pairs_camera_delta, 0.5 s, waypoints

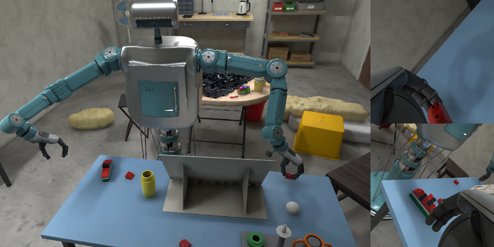R -576 141 1147, 3 86 51, 95 -18 24, 47, tips 15 16 124, 24 78 125, 7 78 125. L 473 231 1165, 3 86 52, -94 -15 31, 26, tips 15 -25 124, 25 -66 126, 7 -67 125. Base. Camera 859, -3 -86 -52

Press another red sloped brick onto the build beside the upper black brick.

R: position x=+0 y=+0 z=+0 grip=-1 thumb thumb_x=+0 thumb_y=+0 thumb_z=+0 middle middle_x=+0 middle_y=+0 middle_z=+0 | L: position x=-117 y=-112 z=-106 rotation rx=+0.7 ry=+18.1 rz=+10.8 grip=-15 thumb thumb_x=+2 thumb_y=-21 thumb_z=-6 index index_x=-2 index_y=+12 index_z=-3 middle middle_x=-1 middle_y=+10 middle_z=-4 | base forward=+0 left=+0 turn_left=+0.0
